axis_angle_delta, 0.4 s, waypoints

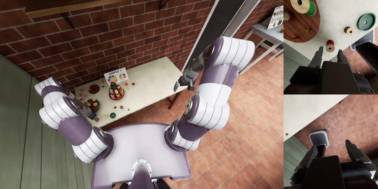R 386 -339 1132, 0 0 -100, 0 -100 0, 94. L 318 388 878, 0 0 -100, -55 -84 0, 48. Base. Camera 10 -5 1739, 51 -5 -86, -10 -100 0

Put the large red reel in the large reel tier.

right position: 0.0 -0.1 0.1
left position: 0.2 0.1 -3.6; rotation: 0.57 -0.82 -0.03 0.1
